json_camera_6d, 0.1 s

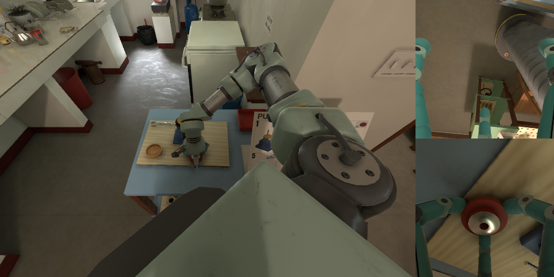R -55 87 743, -1 60 80, -15 -79 60, 53, tips 0 -35 139, 29 17 137, -30 17 138. L -434 87 230, 0 61 80, 75 -53 40, 142, tips 0 82 147, 71 -41 147, -71 -41 147. Base. Head -41 53. Camera 665, 0 -60 -80
{"right": {"position": [-0.055, 0.087, 0.743], "rotation": [-0.988, 0.118, -0.097, -0.152, -0.788, 0.596], "gripper": 0.053, "thumb": [0.000, -0.035, 0.139], "index": [0.029, 0.017, 0.137], "middle": [-0.030, 0.017, 0.138]}, "left": {"position": [-0.434, 0.087, 0.230], "rotation": [-0.661, -0.597, 0.454, 0.750, -0.526, 0.402], "gripper": 0.142, "thumb": [0.000, 0.082, 0.147], "index": [0.071, -0.041, 0.147], "middle": [-0.071, -0.041, 0.147]}, "base": [0.000, 0.000, 0.000], "head": [-0.720, 0.918]}

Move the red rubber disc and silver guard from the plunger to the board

{"right": {"position": [-0.055, 0.087, 0.742], "rotation": [-0.988, 0.118, -0.097, -0.152, -0.788, 0.596], "gripper": 0.050, "thumb": [0.000, -0.035, 0.140], "index": [0.028, 0.017, 0.137], "middle": [-0.029, 0.017, 0.138]}, "left": {"position": [-0.434, 0.087, 0.230], "rotation": [-0.661, -0.596, 0.455, 0.750, -0.526, 0.401], "gripper": 0.142, "thumb": [0.000, 0.082, 0.147], "index": [0.071, -0.041, 0.147], "middle": [-0.071, -0.041, 0.147]}, "base": [0.000, 0.000, 0.000], "head": [-0.720, 0.918]}
